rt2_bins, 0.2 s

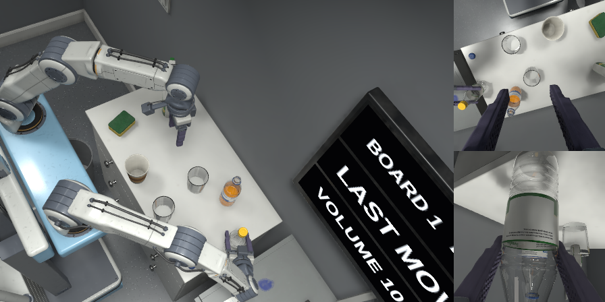R 720 -455 931, 47 67 -57, -82 58 0, 60. L 609 -168 1313, 1 0 -100, 21 98 0, 53. Camera 269 -610 2326, 38 28 -88, 82 -54 18

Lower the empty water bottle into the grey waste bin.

0 128 134 138 128 128 128 79 128 128 128 128 128 128 87
